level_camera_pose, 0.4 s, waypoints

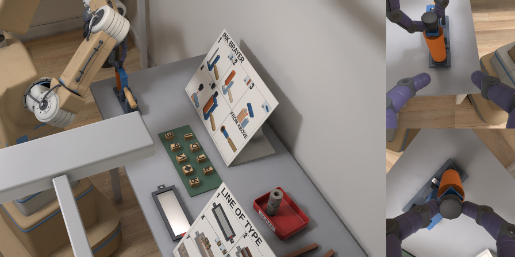R -236 1115 1348, 0 100 0, 41 0 91, 21, tips 0 -19 145, 0 19 146. L -309 1100 1438, 28 71 -65, -92 0 -39, 46, tips 0 32 146, 0 -31 147. Base. Camera 1266, 3 74 68, 100 -4 0
R441779587500600500541500591021t500500500i500500500 L423775609528571435408500461046t500500500i500500500 B500500500

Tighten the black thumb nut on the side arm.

R441779587500600500552499585007t500508497i500488496 L423775610528571435408500461046
